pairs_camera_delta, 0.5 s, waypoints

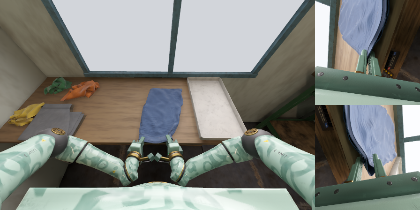R 58 194 658, -17 -38 91, 0 -92 -38, 26. L -84 199 667, 17 -37 91, 0 93 37, 6. Base. Head 0 52. Camera 1454, 0 -62 -79

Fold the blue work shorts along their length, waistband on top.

R: position x=+0 y=+6 z=+7 grip=-11 | L: position x=+0 y=+0 z=+0 rotation rx=+0.2 ry=+0.0 rz=+0.1 grip=-1
